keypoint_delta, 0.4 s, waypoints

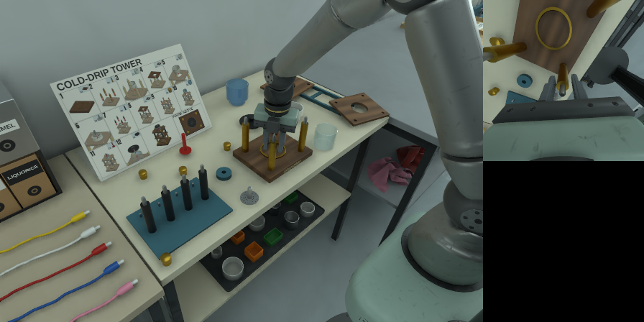R 94 578 718, 0 100 0, 96 0 -29, 31. Base. Camera 690, 0 66 75, 100 -1 0

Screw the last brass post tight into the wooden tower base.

R499499501505500459495500541
